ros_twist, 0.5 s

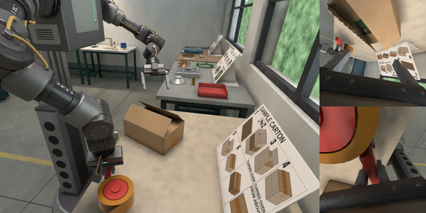R 333 -397 78, -11 29 -95, -94 -35 0, 22. L 449 1 262, 24 -66 -71, 94 33 0, 110. Base. Camera 571 -858 589, -11 89 -45, 99 13 2

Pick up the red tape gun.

right_twist: {linear: {x: 0.000, y: 0.000, z: 0.006}, angular: {x: -0.01, y: 0.00, z: 0.00}}
right_gripper: {position: 0.000}
left_twist: {linear: {x: 0.000, y: 0.000, z: 0.007}, angular: {x: 0.00, y: 0.00, z: 0.00}}
left_gripper: {position: 0.110}
cmd_vel: {linear: {x: 0.000, y: 0.000}, angular: {z: 0.000}}
